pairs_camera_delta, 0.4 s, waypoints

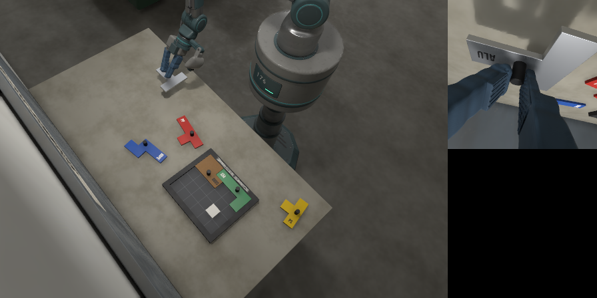R -237 -317 1283, -50 73 46, 69 66 -31, 15. Base. Camera 1103, 7 -45 -89

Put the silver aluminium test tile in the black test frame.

position x=+53 y=+114 z=-79 rotation rx=-0.2 ry=+0.2 rz=+0.3 grip=-15 | base forward=+0 left=+0 turn_left=+0.0
